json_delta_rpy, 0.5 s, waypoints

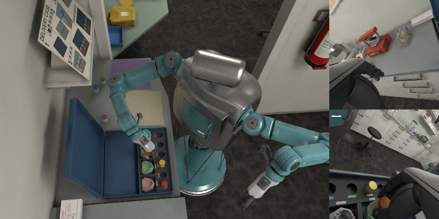R 417 -56 109, 0 2 -100, -10 99 2, 22, tips 15 29 124, 22 64 125, 4 67 125. L 329 415 339, 0 0 -100, -100 0 0, 96, tips 15 12 123, 21 -106 124, 4 -106 125. Base. Camera 827 399 1454, -40 -36 -84, -71 70 4

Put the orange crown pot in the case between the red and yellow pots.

{"right": {"position": {"x": 2.5, "y": 93.1, "z": -14.2}, "rotation": {"roll": -1.4, "pitch": -0.2, "yaw": 10.6}, "grip": 0.07, "thumb": {"thumb_x": 0.8, "thumb_y": 14.1, "thumb_z": -4.2}, "index": {"index_x": -0.4, "index_y": -7.2, "index_z": -2.0}, "middle": {"middle_x": 0.8, "middle_y": -6.1, "middle_z": -2.0}}, "left": {"position": {"x": -0.1, "y": 0.1, "z": -0.2}, "rotation": {"roll": -0.1, "pitch": 0.0, "yaw": 0.0}}}
